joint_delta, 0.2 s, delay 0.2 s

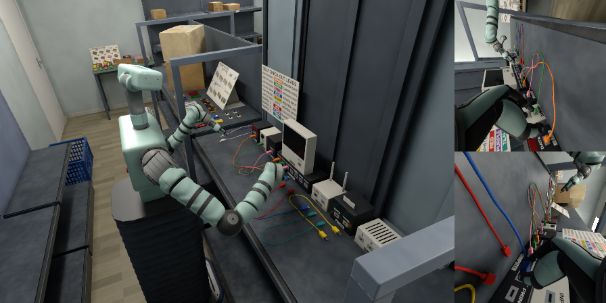R joints 35 50 -30 97 87 -54 -59, 561 -207 73, 71 -2 -71, 2 100 0, 7, tips 13 26 104, 13 53 105, 6 38 53. L joints 12 23 11 130 82 -106 -36, 436 258 116, 67 17 -72, -25 97 0, 14, tips 13 -21 104, 13 -58 105, 5 -37 62. Torso joints 387. Base. Camera -10 -1087 882, 27 80 -53, 93 -36 -7

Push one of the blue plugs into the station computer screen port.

R558431456475431490565493t502517494i502484494m500500500 L500500500501500500500501t500500500i499500500m500500500 B500500500
